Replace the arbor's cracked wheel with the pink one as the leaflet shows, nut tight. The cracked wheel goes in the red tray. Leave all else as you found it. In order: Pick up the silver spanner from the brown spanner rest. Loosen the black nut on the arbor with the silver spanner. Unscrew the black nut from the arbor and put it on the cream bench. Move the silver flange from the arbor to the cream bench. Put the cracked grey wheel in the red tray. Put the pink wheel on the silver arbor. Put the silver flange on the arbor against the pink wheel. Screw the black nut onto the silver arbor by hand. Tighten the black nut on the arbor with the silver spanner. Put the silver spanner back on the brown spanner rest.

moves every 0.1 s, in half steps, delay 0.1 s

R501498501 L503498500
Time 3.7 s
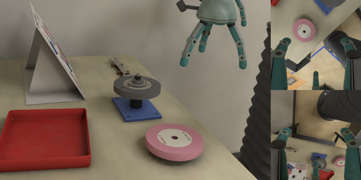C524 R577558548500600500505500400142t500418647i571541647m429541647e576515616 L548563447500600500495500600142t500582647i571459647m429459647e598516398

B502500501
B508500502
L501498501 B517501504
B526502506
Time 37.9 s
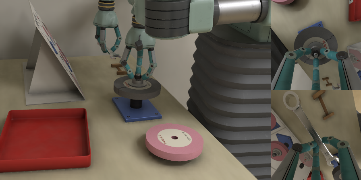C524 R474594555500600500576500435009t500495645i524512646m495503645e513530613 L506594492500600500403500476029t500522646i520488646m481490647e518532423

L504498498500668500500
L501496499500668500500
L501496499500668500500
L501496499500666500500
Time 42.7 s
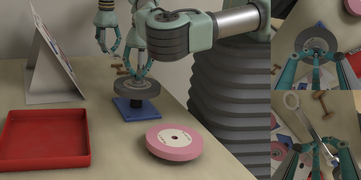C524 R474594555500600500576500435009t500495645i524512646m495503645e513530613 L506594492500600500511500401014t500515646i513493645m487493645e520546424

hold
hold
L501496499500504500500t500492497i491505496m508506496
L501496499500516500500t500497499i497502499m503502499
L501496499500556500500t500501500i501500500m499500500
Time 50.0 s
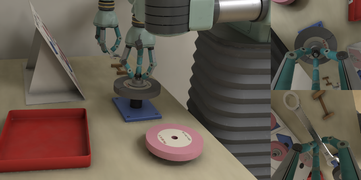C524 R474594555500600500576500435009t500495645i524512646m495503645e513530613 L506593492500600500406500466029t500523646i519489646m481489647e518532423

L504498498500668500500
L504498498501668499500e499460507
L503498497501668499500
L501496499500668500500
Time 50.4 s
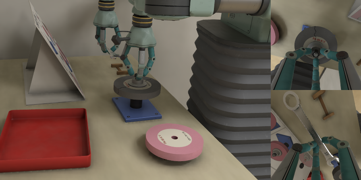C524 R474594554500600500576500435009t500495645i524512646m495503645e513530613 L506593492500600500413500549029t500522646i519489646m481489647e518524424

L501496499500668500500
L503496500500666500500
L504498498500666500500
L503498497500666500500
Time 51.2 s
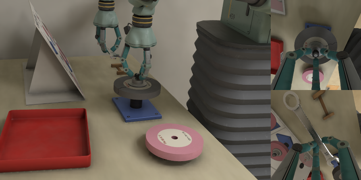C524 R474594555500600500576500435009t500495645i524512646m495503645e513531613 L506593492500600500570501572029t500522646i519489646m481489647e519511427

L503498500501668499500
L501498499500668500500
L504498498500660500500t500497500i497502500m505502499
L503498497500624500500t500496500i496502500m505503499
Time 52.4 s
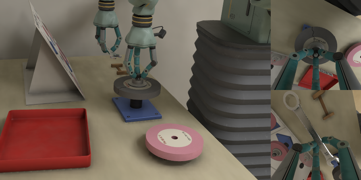C524 R474594554500600500576500435009t500495645i524512646m495503645e513531613 L506593492500600500597500477015t500516646i513493646m486492646e519506429

L503498497500356500500i491505495e495532487
L504496498500346500500m509506495
L504496498500340500500t500492496i489505494m510507494
L504496498500340500500t500491496i488505494m512508494
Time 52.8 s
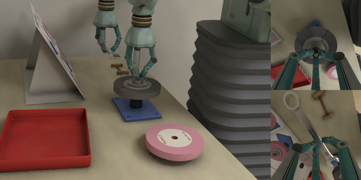C524 R474594554500600500576500435009t500495645i524512646m495503645e513530613 L506593492500600500591500541015t500516646i514493646m487492646e519509427

L504496498501338501500t500490495i486506493m513508493
L504496498500338503500
L504496498499338501500
L504496498500338500500m513509493
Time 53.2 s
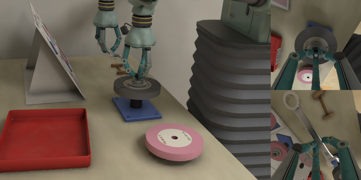C524 R474594554500600500576500435009t500495645i524512646m495503645e513530613 L506593492500600500532500595014t500515646i513493646m487492646e518513426

L503498500500340500500
L503496500501340501500
L503496500500340500500e498550493
L504496498500338500500
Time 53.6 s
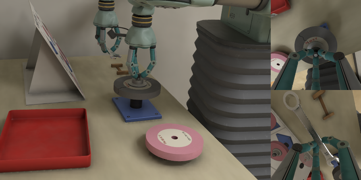C524 R474594554500600500576500435009t500495645i524512646m495503645e513530613 L506593492500600500452500588014t500515646i513493646m487493647e518518424

L504498498500338500500
L503498500500338500500
L503498500499338501500
L504496498499338501500
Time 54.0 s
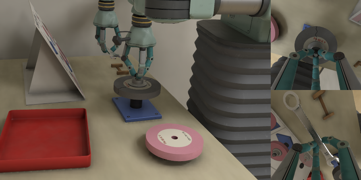C524 R474594554500600500576500435009t500495645i524512646m495503645e513530613 L506593492500600500403500524014t500515646i513493646m487493646e518526423

L504496498499340501500
L504498498501340501500
L501498499501340501500
L501498499501338501500
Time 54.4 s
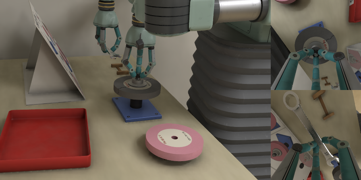C524 R474594555500600500576500435009t500495645i524512646m495503645e513530613 L506593492500600500417500445014t500516646i513493646m487493646e518532423

L501498499500346500500
L503496497500384500500
L504498498500430500500
L504498498500468500500
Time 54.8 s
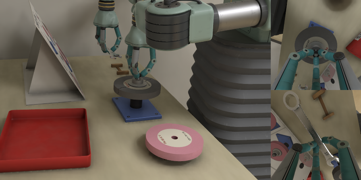C524 R474594555500600500576500435009t500495645i524512646m495503645e513530613 L506593492500600500479500402014t500515646i512492646m486494647e519540423

hold
hold
Li489507493m514506492
L501496499
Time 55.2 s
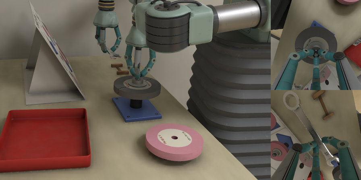C524 R474594554500600500576500435009t500495645i524512646m495503645e513530613 L506593492500600500484500401014t500515646i512492646m486494647e519541423

L501486499
L503472497t500492496i491506495m512505494
L501456496t500493496i493505496m510504495
L503448486
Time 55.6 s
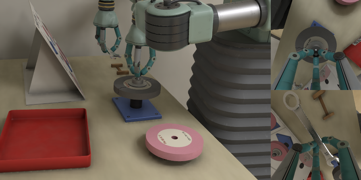C524 R474594554500600500576500435009t500495645i524512646m495503645e513530613 L506590492500600500484500401014t500515646i513493646m487493646e519539423

L496460449t500493497i492505496
L488478405m509505495
L481496366
L479508342
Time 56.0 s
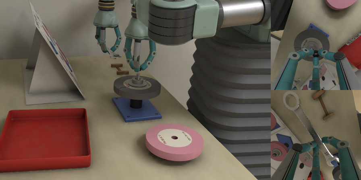C524 R474594555500600500576500435009t500495645i524512646m495503645e513530613 L504586482500600500484500401014t500515646i513493646m487493646e522535414

L479514331
L478518329
L478530332
L479548342
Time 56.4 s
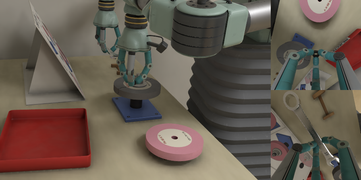C524 R474594554500600501576500435009t500495645i524512646m495503645e513530613 L500588457500600500484500401014t500515646i513493646m487493646e534534395

L486582370
L491614405
L496634444
L499638472
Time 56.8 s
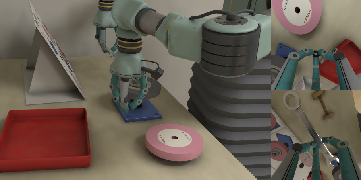C524 R474594554500600501576500435009t500495645i524512646m495503645e513530613 L498600441500600501484501401014t500515646i513493646m487493646e542538387

L501612490
L503584497t500491496i489506495m511507495
L503556500i488507494m512507494
L503538500t500493497i492505496m509505496
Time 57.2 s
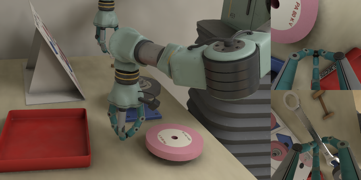C524 R474594554500600501576500435009t500495645i524512646m495503645e513530613 L498617439500600500484500401014t500515646i513493646m486493647e545549387

L503522500
hold
Lm510505495
hold
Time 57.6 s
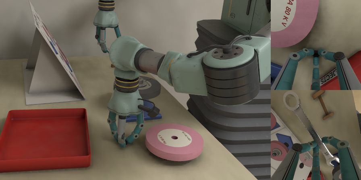C524 R474594554500600501576500435009t500495645i524512646m495503645e513530613 L498621439500600500484500401014t500515646i513493646m486493647e546552388

L503498500
hold
Lt500495497i494504497m507504496
Lt500498499i498501499m503501499
Lt500501500i501500500m499500500
Lt500502500i502499500m498499500
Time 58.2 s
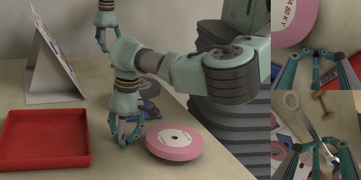C524 R474594554500600501576500435009t500495645i524512646m495503645e513530613 L498621439500600500484500401015t500516646i514492646m486493647e546552388

Lt500503500i503498500m497498500
Lt500504500i503498500m496498500
Lt500507500i506496500m493495500
hold
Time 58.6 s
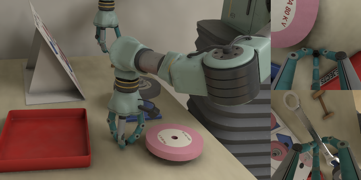C524 R474594554500600501576500435009t500495645i524512646m495503645e513530613 L498621439500600500484500401025t500521646i517490646m482490646e546552388

Lm494496500
Lm498499500
hold
Lt500500501
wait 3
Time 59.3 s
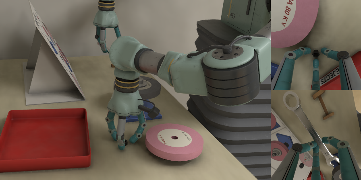C524 R474594554500600501576500435009t500495645i524512646m495503645e513530613 L498621439500600500484500401034t500525647i521488646m478487646e546552388

L503476500t500501500i501499500
L503452500t500503500i503498500m498499500
L501410499
L501378501500502500500t500504500i504498500m497498500
L505350513500508500500
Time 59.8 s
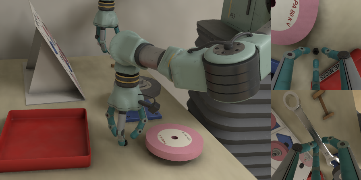C524 R474594554500600501576500435009t500495645i524512646m495503645e513530613 L498616439500600500484500401038t500527647i523486646m477487646e545549387

L506342531500518500500t500503500i503499500m497498500
L513362570500542500500i502499500
L521396611500564500500m498499500
L526436647499584499500t500501500i501499500
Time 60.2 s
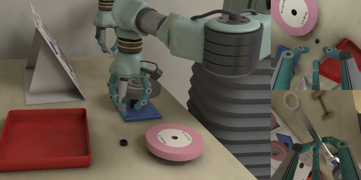C524 R474594554500600501576500435009t500495645i524512646m495503645e513530613 L498595442499600500476500403045t500531647i526485647m474485646e542536387

L529464666499596499500t500501500i501499500m499499500
L531480676499602499500i501499500
L531488676500602500500t500501500i501499500m499499500
L529498663500596500500
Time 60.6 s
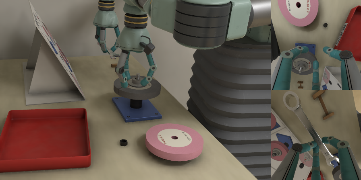C524 R474594554500600501576500435009t500495645i524512646m495503645e513530613 L501587465500600500436499423047t500532647i527484647m473484647e530530401

L526508644501584499500
L521528603501562499500
L516544565503538500500
L509554528
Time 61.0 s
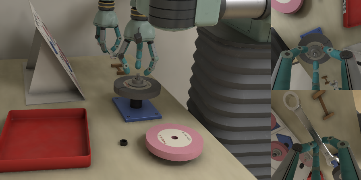C524 R474594555500600500576500435009t500495645i524512646m495503645e513530613 L505588488500600499409500460049t500532647i528484647m472484647e520528419

L506554508501508501500t500495500i496502500m504502500
L504540501t500494500i496503500m504503500
Lt500494500i496503500m504503500
Lt500494500i496503500m504503500
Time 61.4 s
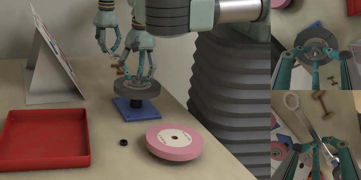C524 R474594554500600501576500435009t500495645i524512646m495503645e513530613 L506596492500600500405500467043t500529647i526485647m474485647e519533423

Lt500494500i496502500m504502500
Lt500499500i496502500m504502500
Li495502500m504502500
Lt500497499i498501500m501501500
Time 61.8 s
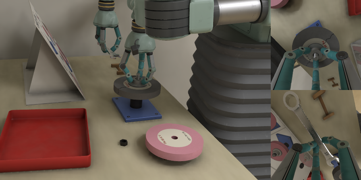C524 R474594555500600500576500435009t500495645i524512646m495503645e513530613 L506597492500600500405500468033t500525647i521488647m478488647e519534423

Lt500491497i493504497m507504497
Lt500486494i487507493m513507493
Lt500484493i484510491m517509491
hold
Lm516509492
hold
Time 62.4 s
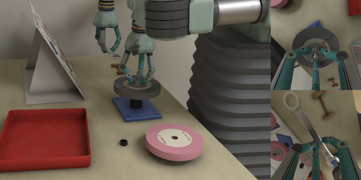C524 R474594554500600500576500435009t500495645i524512646m495503645e513530613 L506597492500600500405500467030t500523646i520489646m479488646e519534423

Lt500486494
hold
hold
L503480500
L503462500
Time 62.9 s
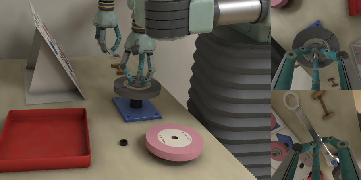C524 R474594554500600500576500435009t500495645i524512646m495503645e513530613 L506597492500600500405500467030t500523646i520489646m479488646e519534423

L503444500
L503434497
L498430487i484507492m515510492
L489430471
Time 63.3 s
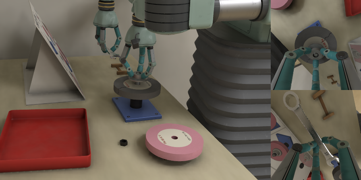C524 R474594554500600500576500435009t500495645i524512646m495503645e513530613 L506591492500600500405500468030t500522646i521489646m480488646e518530423

L472448434
L454472398e532486423
L440496368e543498406
L434512354
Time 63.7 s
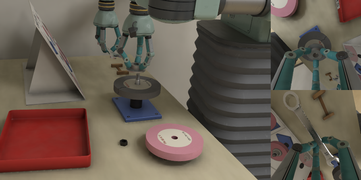C524 R474594555500600500576500435009t500495645i524512646m495503645e513530613 L502583485500600500405500468030t500522646i520489646m479488646e521524417

L436538359
L443566374
L460602406
L475628440
